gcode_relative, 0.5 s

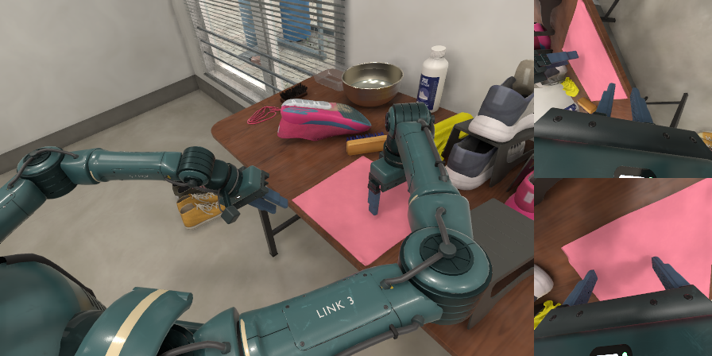R 501 -505 34, 3 1 -100, -57 82 -1, 97. L 447 -251 62, 24 -59 -77, 6 80 -60, 28. Camera -18 -404 579, 71 25 -66, 19 -97 -16

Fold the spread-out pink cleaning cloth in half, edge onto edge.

T1 G91 G1 X-33.0 Y20.5 Z11.8 A1.0 B-4.4 C-18.1 S74.6
T2 G91 G1 X18.6 Y-3.5 Z-3.1 A5.2 B-9.0 C-6.9 S27.8
